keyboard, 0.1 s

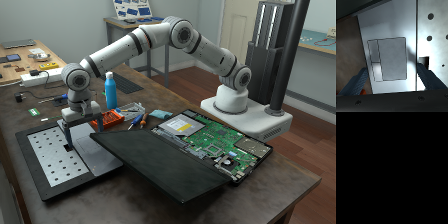R -268 515 725, 0 100 1, -80 1 -60, 96. Base. Camera 546, 1 49 87, 100 -2 0

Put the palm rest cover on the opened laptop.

> d1 r2 x10
